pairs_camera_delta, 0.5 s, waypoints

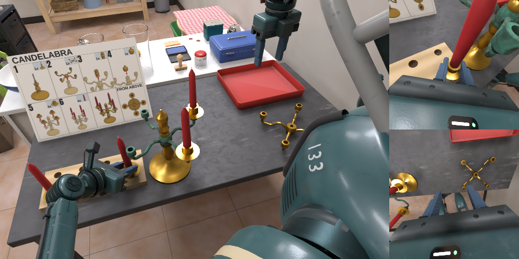R 205 -198 663, 3 70 71, 91 -31 27, 60. L -193 109 700, 39 -12 91, 89 30 -34, 26. Base. Camera 635, -3 -70 -71

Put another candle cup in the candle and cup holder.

R: position x=+0 y=+0 z=+0 | L: position x=-1 y=+3 z=+4 rotation rx=+0.1 ry=+0.0 rz=+0.0 grip=-25
